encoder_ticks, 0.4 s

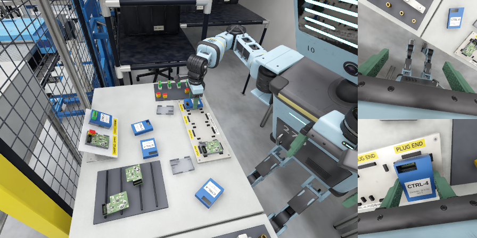R joints 105 111 -80 136 -89 84 -138, 269 -470 37, 0 0 -100, -29 -96 0, 59. L joints 143 27 -69 110 123 -110 94, 354 93 296, 0 0 -100, 0 -100 0, 110. Torso joints 377. Base. Camera 699 112 624, -37 -61 -70, -87 49 3
3239,3315,1141,3598,1039,3006,479,59,3676,2351,1266,3305,3450,796,3117,110,377,0,0,2048

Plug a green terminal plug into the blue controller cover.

3239,3313,1149,3598,1042,3015,481,73,3676,2351,1266,3305,3450,795,3117,110,377,0,0,2048
